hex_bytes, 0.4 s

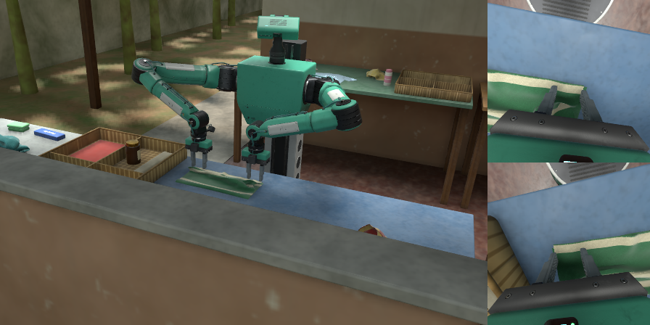R -176 874 1893, 0 100 0, 91 0 -41, 44. L 69 875 1784, 0 100 0, 91 0 -41, 44. Base. Camera 903, 1 41 91, 100 -2 0

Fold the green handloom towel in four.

7B57FD5A67FC8017F299D7AA8125A480981F7E9990800800800
